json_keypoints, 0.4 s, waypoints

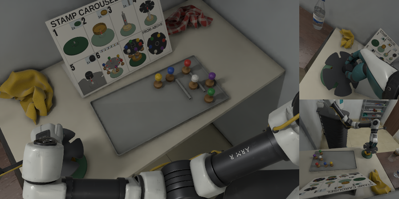R 574 -261 163, 1 -1 -100, 39 -92 1, 19, tips 10 31 123, 25 62 124, 6 67 125, -10 41 57, -21 41 52. Base. Camera 322 15 885, -3 -52 -85, -100 3 2
{"arm": {"points": [573.3, -260.8, 282.6, 566.4, -243.5, 162.5, 581.7, -279.4, 162.8], "thumb": [9.8, 30.8, 123.0], "index": [24.9, 62.2, 124.3], "middle": [5.6, 67.4, 125.0], "ring": [-9.6, 41.4, 57.0], "little": [-21.5, 40.8, 51.9]}, "base": [0.0, 0.0, 0.000]}

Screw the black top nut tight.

{"arm": {"points": [571.5, -262.6, 278.9, 568.9, -250.9, 158.9, 573.6, -273.8, 158.9], "thumb": [22.8, 56.7, 112.9], "index": [22.3, 52.0, 120.6], "middle": [5.2, 50.5, 117.8], "ring": [-10.6, 42.4, 56.0], "little": [-21.4, 41.8, 50.9]}, "base": [-0.1, -0.1, 0.000]}
